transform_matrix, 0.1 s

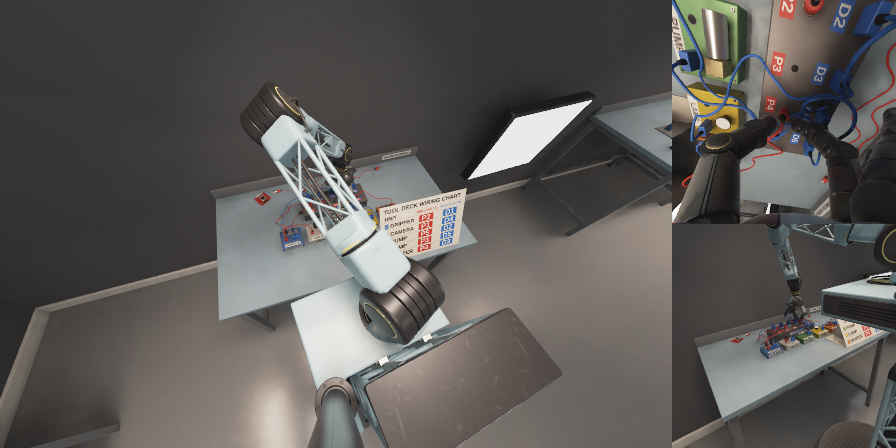R 697 -181 966, -3 -14 -99, 100 6 -4, 19, tips 0 -22 176, 30 124 157, 0 20 178, -30 125 157. Camera 4 176 1887, 49 -21 -85, -40 -92 0
matrix: -0.061 0.998 -0.027 0.697 0.989 0.057 -0.137 -0.181 -0.135 -0.035 -0.990 0.966; gripper: 0.019; thumb: 0.000 -0.022 0.176; index: 0.030 0.124 0.157; middle: 0.000 0.020 0.178; ring: -0.030 0.125 0.157

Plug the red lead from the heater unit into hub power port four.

matrix: -0.061 0.998 -0.027 0.695 0.989 0.057 -0.137 -0.180 -0.135 -0.035 -0.990 0.965; gripper: 0.009; thumb: 0.000 -0.016 0.176; index: 0.030 0.125 0.157; middle: 0.000 0.014 0.178; ring: -0.030 0.124 0.156
